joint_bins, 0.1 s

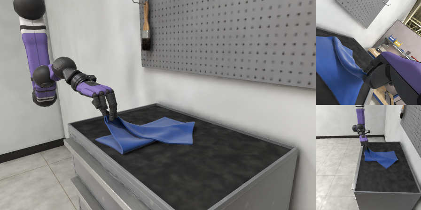R joints 8 -3 128 -53 -60 33, 453 96 91, 34 12 -93, 88 32 36, 2, tips 16 40 122, 23 58 122, 7 55 125, -8 28 64, -17 31 56. Torso joints 390. Base. Camera 1088 -210 321, -76 60 -27, 62 78 -2

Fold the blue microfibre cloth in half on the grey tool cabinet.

129 125 128 131 130 124 0 128 128 128 128 128 128 128 128 128 128 128 128 128 128 128 128 128 128 128
